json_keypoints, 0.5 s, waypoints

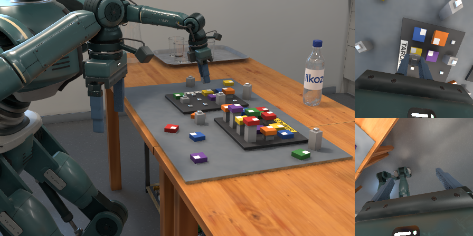R 355 -324 974, 0 0 -100, 0 -100 0, 110. L 419 510 824, 19 11 -98, 50 -87 -1, 25. Base. Camera 678 -1183 1308, -20 92 -35, 98 21 0
{"right": {"points": [354.8, -324.2, 1093.7, 354.8, -259.1, 973.7, 354.8, -389.1, 973.7]}, "left": {"points": [396.9, 496.0, 941.0, 430.4, 490.1, 823.7, 407.9, 529.2, 824.0]}, "base": [0.0, 0.0, 0.000]}

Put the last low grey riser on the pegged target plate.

{"right": {"points": [354.9, -324.1, 1093.7, 354.9, -259.1, 973.7, 354.9, -389.1, 973.7]}, "left": {"points": [359.5, 466.9, 915.3, 390.9, 464.0, 798.0, 371.6, 495.4, 797.9]}, "base": [0.1, 0.1, 0.000]}
